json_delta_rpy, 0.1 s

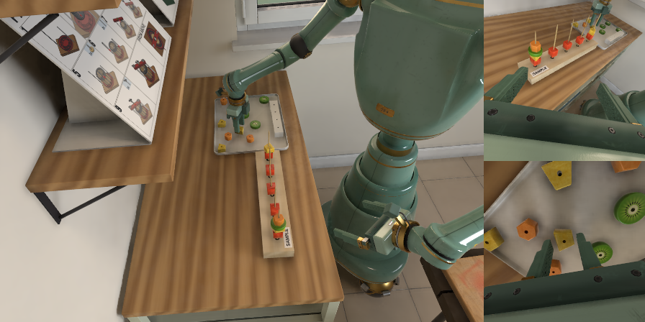R 344 -479 798, 0 0 -100, -89 -46 0, 39. L 486 162 972, 5 -89 -45, -100 -5 0, 110. Camera 986 400 1719, -41 -56 -72, -77 64 -6

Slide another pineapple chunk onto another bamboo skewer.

{"right": {"position": {"x": -0.1, "y": -0.4, "z": -3.6}, "grip": 0.34}}
